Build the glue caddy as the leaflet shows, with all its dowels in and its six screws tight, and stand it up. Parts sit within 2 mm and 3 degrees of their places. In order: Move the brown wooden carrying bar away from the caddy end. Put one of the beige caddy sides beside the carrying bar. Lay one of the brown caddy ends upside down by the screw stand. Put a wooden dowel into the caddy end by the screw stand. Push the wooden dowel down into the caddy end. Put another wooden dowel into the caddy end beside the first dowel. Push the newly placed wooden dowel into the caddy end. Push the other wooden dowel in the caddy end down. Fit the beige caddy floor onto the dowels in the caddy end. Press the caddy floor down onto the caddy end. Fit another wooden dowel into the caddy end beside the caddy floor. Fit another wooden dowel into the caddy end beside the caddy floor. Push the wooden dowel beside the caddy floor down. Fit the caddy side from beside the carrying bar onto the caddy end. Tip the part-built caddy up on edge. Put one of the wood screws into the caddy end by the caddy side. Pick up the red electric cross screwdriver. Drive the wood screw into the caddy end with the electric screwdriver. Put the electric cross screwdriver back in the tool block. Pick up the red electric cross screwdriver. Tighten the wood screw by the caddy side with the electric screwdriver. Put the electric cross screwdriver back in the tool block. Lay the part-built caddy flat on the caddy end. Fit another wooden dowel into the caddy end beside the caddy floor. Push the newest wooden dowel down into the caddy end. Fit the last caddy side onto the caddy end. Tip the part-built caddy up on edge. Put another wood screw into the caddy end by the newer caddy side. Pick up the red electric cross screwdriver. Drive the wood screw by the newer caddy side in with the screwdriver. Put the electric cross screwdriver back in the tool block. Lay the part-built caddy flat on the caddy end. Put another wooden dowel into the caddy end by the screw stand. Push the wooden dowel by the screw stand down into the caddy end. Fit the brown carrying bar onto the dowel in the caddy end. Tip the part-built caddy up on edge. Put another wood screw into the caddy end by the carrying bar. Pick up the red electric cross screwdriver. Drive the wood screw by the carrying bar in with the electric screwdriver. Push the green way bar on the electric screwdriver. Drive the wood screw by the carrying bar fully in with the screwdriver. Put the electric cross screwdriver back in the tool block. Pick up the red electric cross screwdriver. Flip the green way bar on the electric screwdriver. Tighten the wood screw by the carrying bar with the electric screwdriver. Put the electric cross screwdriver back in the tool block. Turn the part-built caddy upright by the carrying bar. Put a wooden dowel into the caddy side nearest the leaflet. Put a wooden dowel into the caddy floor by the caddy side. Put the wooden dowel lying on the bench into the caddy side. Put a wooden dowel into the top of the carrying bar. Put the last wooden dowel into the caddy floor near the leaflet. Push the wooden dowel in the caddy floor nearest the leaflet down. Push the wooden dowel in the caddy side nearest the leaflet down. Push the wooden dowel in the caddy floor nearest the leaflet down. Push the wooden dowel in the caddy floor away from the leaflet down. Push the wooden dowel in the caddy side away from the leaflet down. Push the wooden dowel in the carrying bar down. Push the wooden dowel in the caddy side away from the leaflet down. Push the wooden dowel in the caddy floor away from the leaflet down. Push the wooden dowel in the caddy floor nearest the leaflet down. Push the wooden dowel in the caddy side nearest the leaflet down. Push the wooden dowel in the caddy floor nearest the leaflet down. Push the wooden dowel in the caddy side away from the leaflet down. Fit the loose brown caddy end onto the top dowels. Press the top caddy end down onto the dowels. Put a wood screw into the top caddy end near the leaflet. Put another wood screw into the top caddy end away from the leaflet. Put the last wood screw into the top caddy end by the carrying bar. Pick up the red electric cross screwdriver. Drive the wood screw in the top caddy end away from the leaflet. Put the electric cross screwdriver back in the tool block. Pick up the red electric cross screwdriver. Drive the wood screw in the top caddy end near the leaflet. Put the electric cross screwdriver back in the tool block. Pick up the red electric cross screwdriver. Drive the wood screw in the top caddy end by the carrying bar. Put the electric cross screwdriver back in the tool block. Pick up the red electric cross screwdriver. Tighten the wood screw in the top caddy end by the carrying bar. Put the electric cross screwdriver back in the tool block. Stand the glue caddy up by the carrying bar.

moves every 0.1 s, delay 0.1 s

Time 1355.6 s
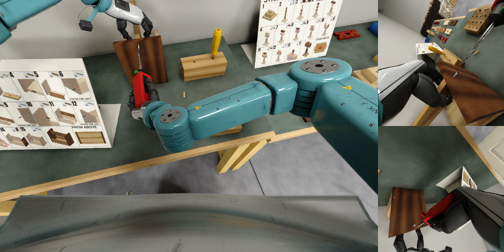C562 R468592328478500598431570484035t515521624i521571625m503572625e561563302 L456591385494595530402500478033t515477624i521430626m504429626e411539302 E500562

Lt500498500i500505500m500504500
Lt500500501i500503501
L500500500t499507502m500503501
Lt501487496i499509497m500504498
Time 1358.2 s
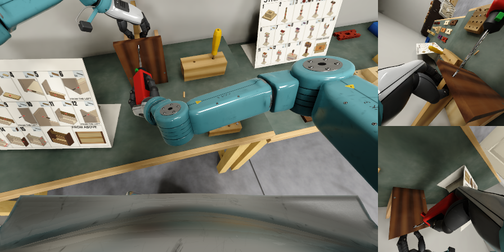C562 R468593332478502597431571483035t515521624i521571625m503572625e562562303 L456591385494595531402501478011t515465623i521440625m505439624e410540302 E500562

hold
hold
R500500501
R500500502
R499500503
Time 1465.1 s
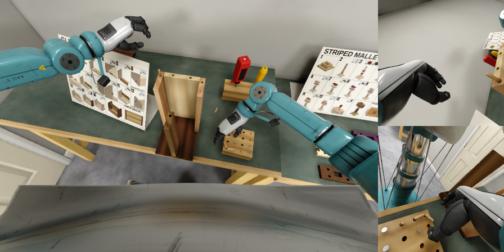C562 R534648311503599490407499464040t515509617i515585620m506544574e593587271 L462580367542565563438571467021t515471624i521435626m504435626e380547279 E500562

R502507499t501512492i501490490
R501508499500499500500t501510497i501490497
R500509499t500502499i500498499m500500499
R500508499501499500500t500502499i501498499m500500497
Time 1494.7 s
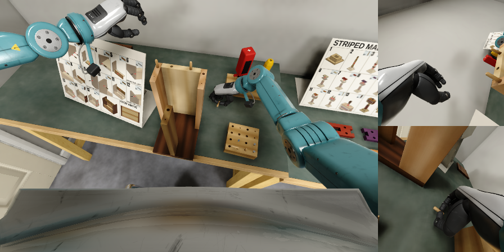C562 R537651364495600499409495541000t518539606i519556607m506545564e575591289 L467570371542565563438571467021t515471624i521435626m504435626e383542284 E500562

R501473496506499499500
R502473494509498499500
R503472492509497499500
R504471491509497499500
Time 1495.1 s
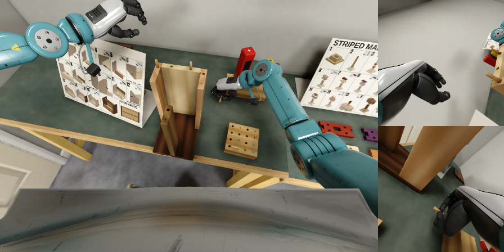C562 R538641362496600509408493539000t518539606i519556607m506545564e579594284 L467570371542565563438572467021t515471624i521435626m504435626e383542284 E500562

R504472493510497499500
R504473494510497499500
R504474494510497499500
R503474494510497498500
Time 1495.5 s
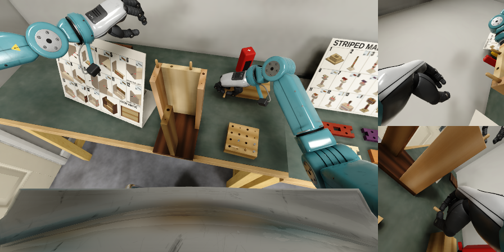C562 R540627359497597525406489533000t518539606i519556607m506545564e587596277 L467570371542565563438572467021t515471624i521435626m504435626e383542284 E500562

R502473494510497498500
R502473493509497499500
R502474493509497499500
R502476493510497499500
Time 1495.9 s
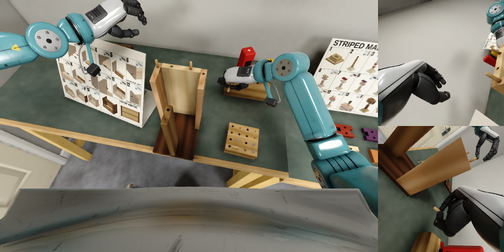C562 R541617357498593537405487528000t518539606i519556607m506545564e591597274 L467570371542565563438572467021t515471624i521435626m504435626e383542284 E500562

R499479493512497499500
R497482493513497498500e503505488
R495484493513497498500
R495485493512496499500
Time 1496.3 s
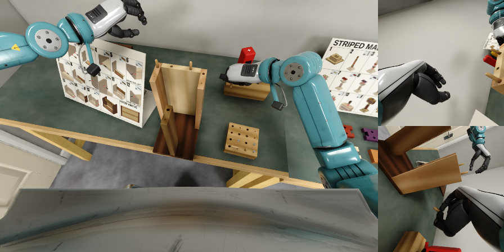C562 R540608355499584554403485521000t518539606i519556607m506545564e594597270 L467570371542565564438572467021t515471624i521435626m504435626e383542284 E500562

R496485493512496498500
R496485494513497498500
R495486494513497498500
R495486495513496499500
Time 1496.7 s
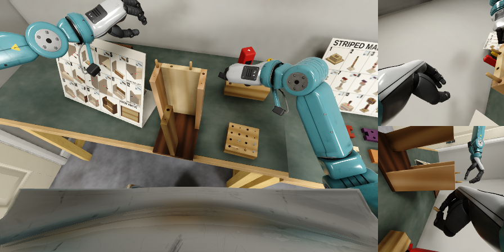C562 R538600352498571570402485512000t518539606i519556607m506545564e596599264 L467570371542565564438572467021t515471624i521435626m504435626e383542284 E500562

R495486495513496499500
R496485495513496498500
R496484494513496498500
R496484494513497498500
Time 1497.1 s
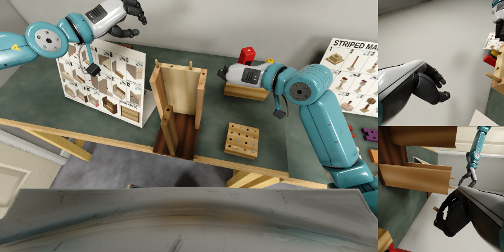C562 R536594351495559581401485504000t518539606i519556607m506545564e598599261 L467570371542565563438572467021t515471624i521435626m504435626e383542284 E500562

R496485494512497498500e501502491
R495486495513496498500e501502492
R492487495513496499500e501502493
R489488495513497499500
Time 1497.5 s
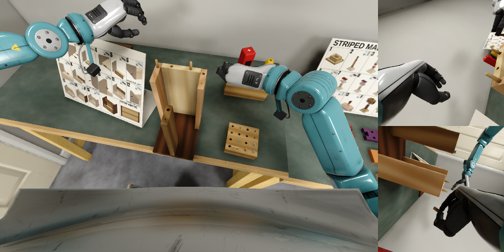C562 R533586349491540591401488496000t518539606i519556607m506545564e599600257 L467570371542565564438571467021t515471624i521435626m504435626e383542284 E500562

R486489496513497498500
R483491497513496498500 L500500500
R481493498513496499500
R479494499513497499500
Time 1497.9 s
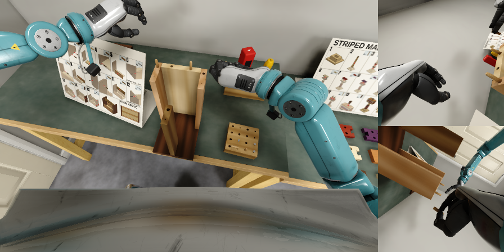C562 R526581347487522597401492489000t518539606i519556607m506545564e597601256 L468570371542565564438572467021t515471624i521435626m504435626e383541284 E500562

R477497500512497498500
R477501502510497498500
R480503504506498499500
R485504505
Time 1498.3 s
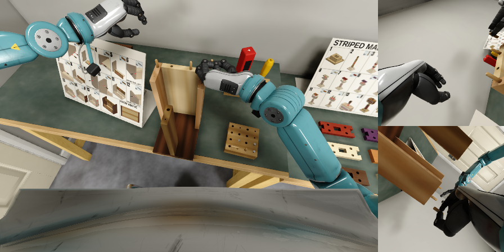C562 R517580348484508598401496484000t518539606i519556607m506545564e592603257 L468570371542565564438571467021t515471624i521435626m504435626e383541284 E500562

R489503504
R492503503
R496502501
hold
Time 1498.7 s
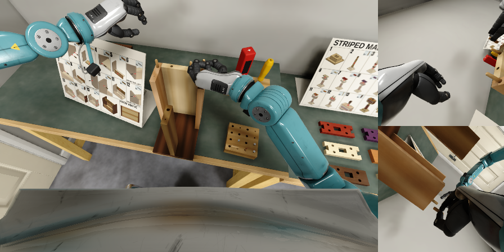C562 R513581350484508598401496484000t518539606i519556607m506545564e589604258 L467570371542565564438571467021t515471624i521435626m504435626e383541284 E500562

hold
R500502500498500499500
R500504499496500497500
R499504499495500496500e494501502
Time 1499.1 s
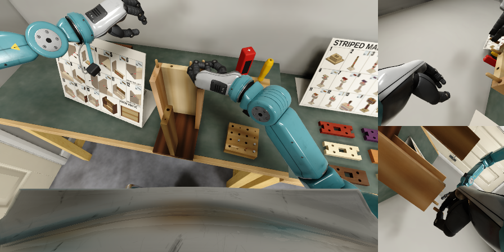C562 R513582349484510598401497484000t518539606i519556607m506545564e589604258 L467570371542565564438571467021t515471624i521435626m504435626e383541284 E500562

R499504499495500497500
R499504499497500498500
R500503499498500498500
R500502499
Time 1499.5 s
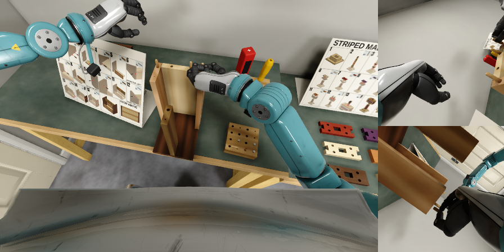C562 R513584349484517597401501484000t518539606i519556607m506545564e587604259 L468570371542565563438571467021t515471624i521435626m504435626e383542284 E500562

R500502499
hold
hold
hold
R502500500
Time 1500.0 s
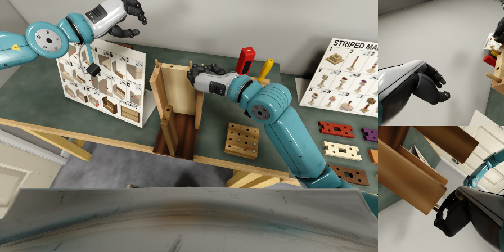C562 R513585349485517597401501484000t518539606i519556607m506545564e587604259 L468570371542565563438571467021t515471624i521435626m504435626e383542284 E500562

R503501499t499503499
hold
R501500499
hold
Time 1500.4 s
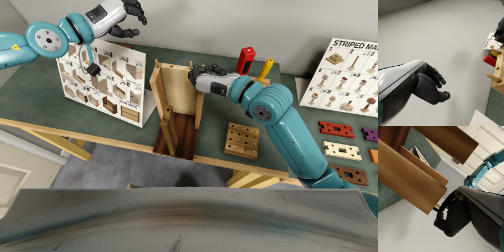C562 R514585348484517597401501484000t517539606i519557607m506545564e588604259 L467570371542565564438571467021t515471624i521435626m504435626e383542284 E500562

hold
hold
R500501500
hold
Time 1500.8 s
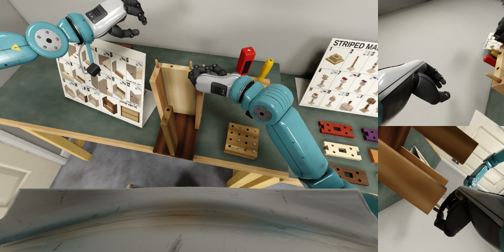C562 R514585348485517597401501484000t517539606i519557607m506545564e588604258 L468570371542565564438571467021t515471624i521435626m504435626e383542284 E500562

R501502500
hold
R500501500
R499502500
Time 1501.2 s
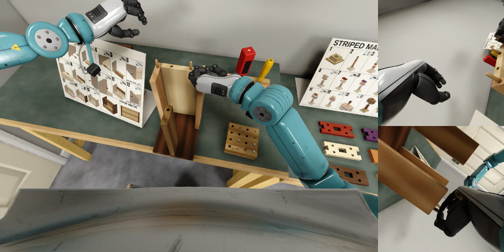C562 R514586348485517597401501484000t517539606i519557607m506545564e588604258 L468570371542565564438571467021t515471624i521435626m504435626e383542284 E500562

hold
hold
hold
R500500501
R499500501
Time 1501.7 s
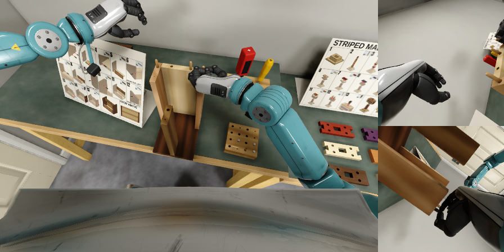C562 R514586348485517597401501484000t517539606i519557607m506545564e588604258 L468570371542565564438571467021t515471624i521435626m504435626e383542284 E500562

R498501500t501503498
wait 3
Ri500498500
R498502500
hold
hold
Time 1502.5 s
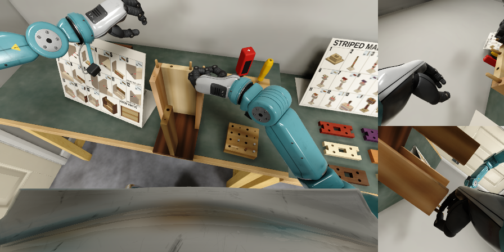C562 R514586348485517597401501484000t517538606i519555607m506545564e588604258 L467570371542565564438571467021t515471624i521435626m504435626e383542284 E500562

hold
R499502500
R499503500
R499504501500500500500
hold
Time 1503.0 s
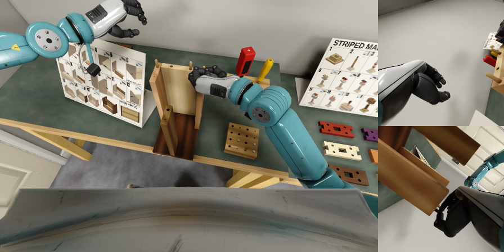C562 R514586348485517597401501484000t517538606i519555607m506545564e588604258 L467570371542565564438571467021t515471624i521435626m504435626e383542284 E500562

hold
R499502500
hold
Rt501503498i500499499
R499501500t500501500
R499500501t500499500i500501500
Rt500499500
Rt500498500i500502500
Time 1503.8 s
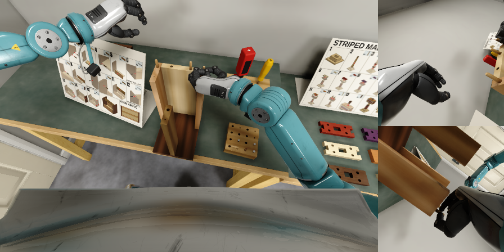C562 R514587348484517597401501484000t517537606i519556607m506545564e588604258 L467570371542565564438571467021t515471624i521435626m504435626e383542284 E500562

Rt500497500i499503500
Rt500494500i499507500m500500502
Rt501492501m500499505
Rt501496500m500500506
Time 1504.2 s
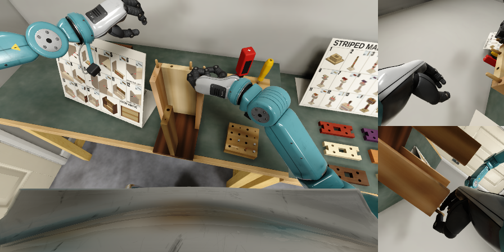C562 R514587349484517597401501484005t517532606i518561607m506544566e588604258 L468570371542565564438571467021t515471624i521435626m504435626e383542284 E500562

Rt501499500m500500506
Rt501500500i500502500m500500505
Rt500499500
R500499499
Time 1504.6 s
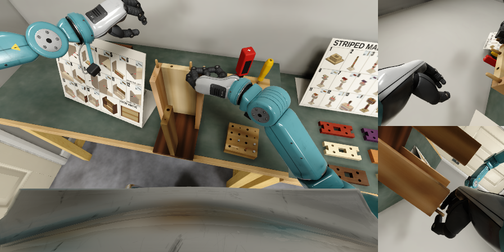C562 R514587349485517597401501484009t518529606i518564608m506544573e588604258 L467570371542565564438571467021t515471624i521435626m504435626e383542284 E500562

R500497498
R501496495
R502494491
R502492488
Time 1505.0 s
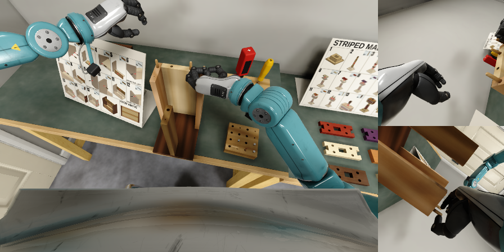C562 R514585346484517597401501484011t518529606i518565608m506544574e589604257 L468570371542565563438571467021t515471624i521435626m504435626e383542284 E500562

R501495492
R501499497
hold
hold
hold
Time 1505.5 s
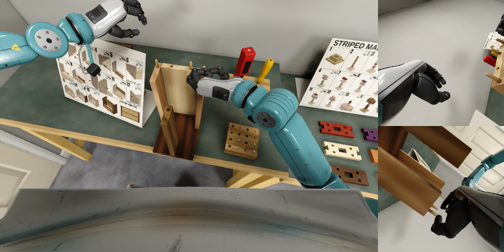C562 R514584344485517597401501484011t518529606i518565608m506544574e589604256 L468570371542565564438571467021t515471624i521435626m504435626e383542284 E500562

R500501500 L500501500
Re499494495 Le501501499
Re500488492 Le502501498
Re502483492 Le503499498
Re503482492 Le504497498
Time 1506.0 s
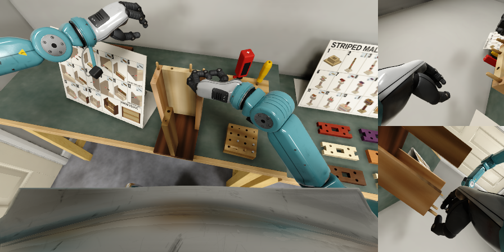C562 R513584340485517597401501484011t518529606i518565608m506544574e588600249 L466570367542565563438571467021t515471624i521435626m504435626e382541279 E500562

Re503482493 Le504492499
R499500500e503483494 Le504489500
Re502486496 L500500500e503490501
R500499500 Le502493501
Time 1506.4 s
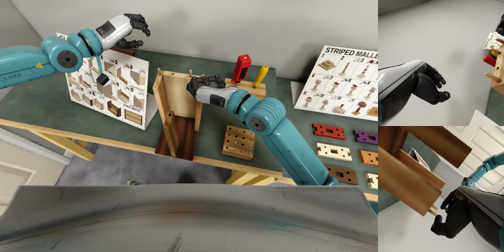C563 R510593340485517597401501485011t518529606i518565608m506544574e585604246 L464580367542565563438572468021t515471624i521435626m504435626e380548280 E500562

hold
hold
R500500500
hold
hold
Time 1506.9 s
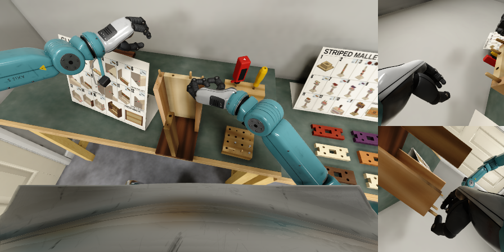C562 R509594340485517597401501485011t518529606i518565608m506544574e585602246 L462580367542565563438571467021t515471624i521435626m504435626e380547280 E500562

R505498496 L499499498
R510497492 L498500495
R517496488 L497501491
R521497487 L497501488
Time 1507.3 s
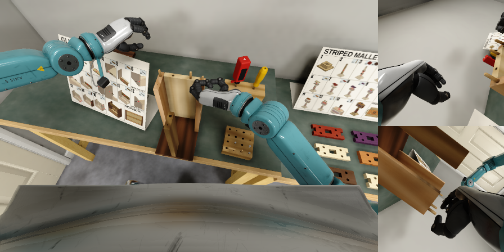C562 R512593337485517597401501485011t518529606i518565608m506544574e587601244 L462580366542565563438571467021t515471624i521435626m504435626e379547279 E500562

R525500491498503502500 L497501487
R527504497496506505500 L497502487
R526508502494507506500 L497501488
R525513506494508506500 L497500488
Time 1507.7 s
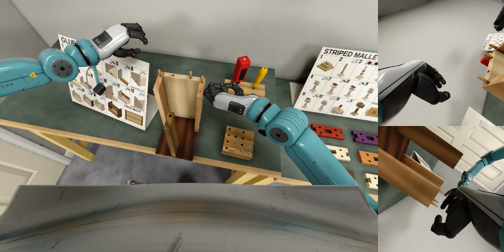C562 R524594335490522597401495491011t518529606i518565608m506544574e596598236 L460581360542565563438572467021t515471624i521435626m504435626e376547274 E500562

R526514507494508507500 L497500487
R526514506493508507500e500499486 L497500487
R523516505493509506500 L497500487
R518516503493510507500 L497500488
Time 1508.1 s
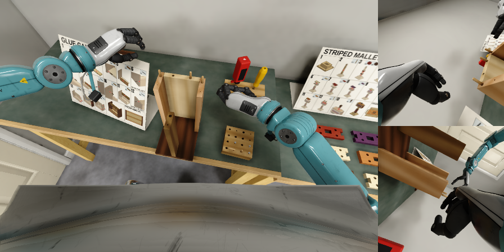C562 R535601337499531595401485504011t518529606i518565608m506544574e596598231 L459581354542565563438572467021t515471624i521435626m504435626e373546270 E500562

R512516501492510508500 L496501488
R508516498492511508500 L497500488
R505517496491512508500 L497500488
R503517495491511509500 L496501488
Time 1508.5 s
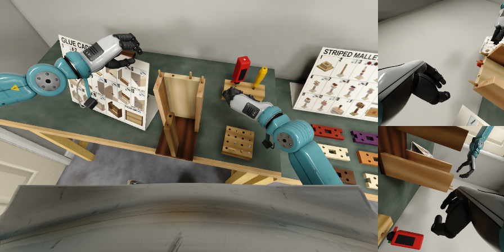C562 R540608337508541591405475520011t518529606i518565608m506544574e589601226 L457581350542565563438571467021t515471624i521435626m504435626e371546267 E500562

R502517495491511509500 L497501488
R503518495491512509500 L498501488
R503517495491512509500t500501500 L498501488
R503516496491511508500e473503491 L497501488
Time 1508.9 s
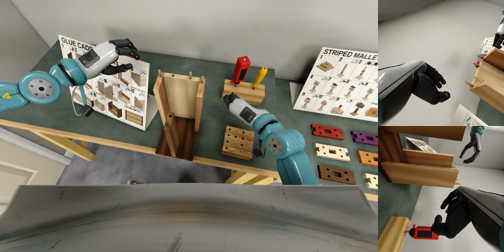C562 R541617334517556581416466542011t518529606i518565608m506544574e570606217 L456582344542565563438571467021t515471624i521435626m504435626e369545262 E500562

R503516496491511508500e479502494 L497501488
R503517497491511509500e479501495 L497501488
R502518497491512509500e478501496 L497501490
R501518496491512509500e479500496 L498501492
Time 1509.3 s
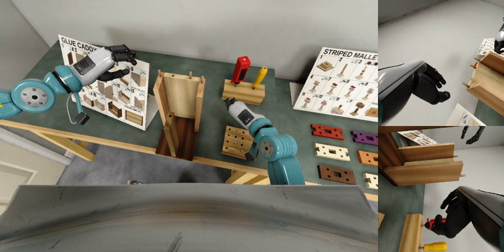C562 R543625332522569569429462560010t518529606i518565608m506544574e562606215 L454582339542565563438572467021t515471624i521435626m504435626e367544258 E500562

R501517495491511509500e480500497 L499501494
R502515496492510508500e486500498 L499500497
R502509498495506505500e506500501
Re526500504 L500500500
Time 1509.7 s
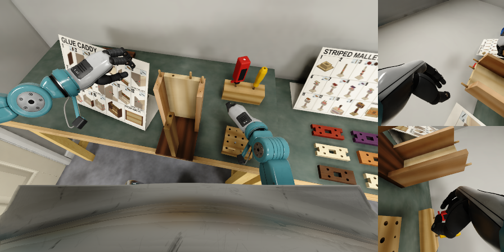C562 R543631330522578558442462572010t518529606i518565608m506544574e558606215 L454582337542565563438572467021t515471624i521435626m504435626e367544257 E500562

Re535499506
R500500500500500500500e537498508
Re537496511
Re536495513
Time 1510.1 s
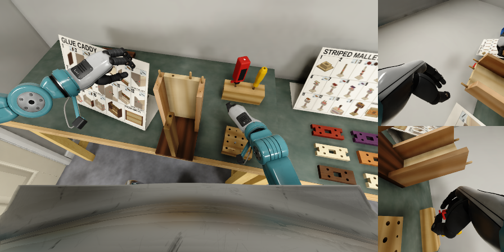C562 R543631330522578558443462573010t518529606i518565608m506544574e573605218 L454583337542565563438571467021t515471624i521435626m504435626e366544257 E500562

Re536493515
Re535491517
R500501499499501501500e530491516
R501506495495505504500i500499500e512496507
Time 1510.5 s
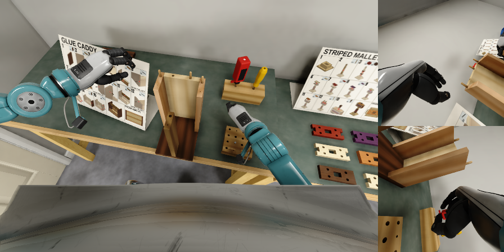C562 R543632330522579558443462573010t518529606i518565608m506544574e587602224 L454582337542565563438571467021t515471624i521435626m504435626e367544257 E500562

R502510492492509508500e495502497
R501510489491511509500e486504491
R500508487491512509500e485504490
R500507487491512509500e485504490
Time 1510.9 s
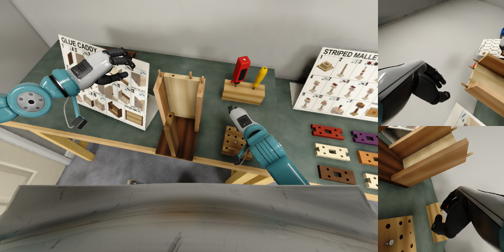C562 R544636325520588544460466585009t518530606i518564608m506544574e583603222 L454582337542565563438572467021t515471624i521435626m504435626e367544257 E500562

R501507487491511509500e485504490
R500507487491511509500e485503490
R500508486491511509500i500499500
R500508487491511509500
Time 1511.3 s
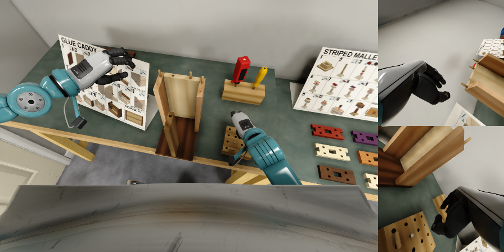C562 R544639318513595529479474594009t518530606i518564608m506544574e577604218 L454582337542565563438571467021t515471624i521435626m504435626e367544257 E500562

R500508487491511508500
R500507487491511508500
R500507487491511509500
R500508487491511509500e496500497
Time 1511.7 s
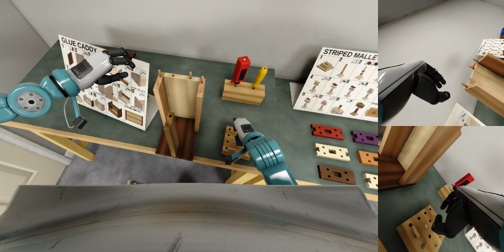C562 R543642313505598516495484599009t518530606i518564608m506544574e572605215 L454582337542565563438571467021t515471624i521435626m504435626e367544257 E500562

R498510488492511508500e501500500
R498515490494508506500e502499499
R498520492496505504500e503499497
R499521494498502502500e503499497
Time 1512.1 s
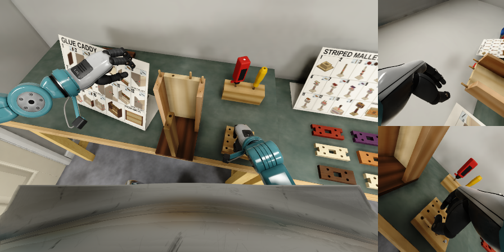C562 R542648308496600506510495599009t518530606i518564608m506544574e571605214 L454582337542565563438571467021t515471624i521435626m504435626e367544257 E500562

R500519496
R500513498
R499508498
R499504499
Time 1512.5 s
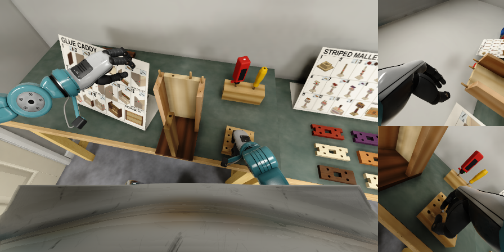C562 R542655306495600505511496599009t518530606i518564608m506544574e572604213 L454582337542565563438571467021t515471624i521435626m504435626e367544257 E500562

hold
R500500500
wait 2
R500502500
R501505499
R501506499
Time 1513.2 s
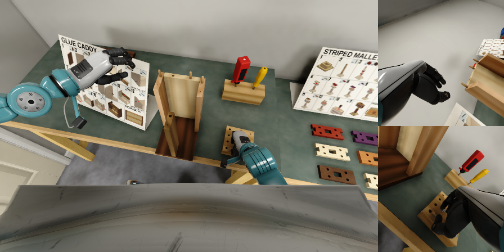C562 R542656306495600505511496599009t518530606i518564608m506544574e572604213 L454582337542565563438571467021t515471624i521435626m504435626e367544257 E500562

R500506499
R500506500
R500506500
R500504500
